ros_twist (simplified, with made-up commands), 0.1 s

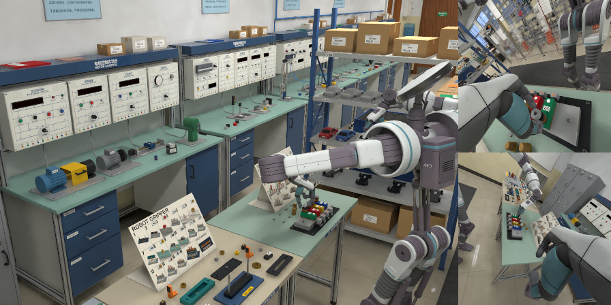R 598 -401 384, 0 0 -100, 17 99 0, 22, tips 24 29 133, 25 88 135, 9 54 92. L 492 209 114, 0 -1 -100, 35 94 -1, 18, tips 22 -31 153, 23 -85 155, 9 -54 93. Base. Camera -1105 1653 1169, 81 -49 -34, -52 -86 0

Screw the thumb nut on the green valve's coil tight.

right_twist: {linear: {x: 0.000, y: 0.000, z: 0.000}, angular: {x: 0.00, y: 0.00, z: 0.00}}
right_gripper: {position: 0.022}
right_thumb: {thumb_x: 0.000, thumb_y: 0.000, thumb_z: 0.000}
right_index: {index_x: 0.000, index_y: 0.000, index_z: 0.000}
right_middle: {middle_x: 0.000, middle_y: 0.000, middle_z: 0.000}
left_twist: {linear: {x: 0.000, y: 0.000, z: 0.000}, angular: {x: 0.00, y: 0.00, z: 0.00}}
left_gripper: {position: 0.016}
left_thumb: {thumb_x: 0.000, thumb_y: -0.019, thumb_z: 0.000}
left_index: {index_x: 0.001, index_y: 0.019, index_z: 0.000}
left_middle: {middle_x: 0.000, middle_y: 0.000, middle_z: 0.000}
cmd_vel: {linear: {x: 0.000, y: 0.000}, angular: {z: 0.00}}
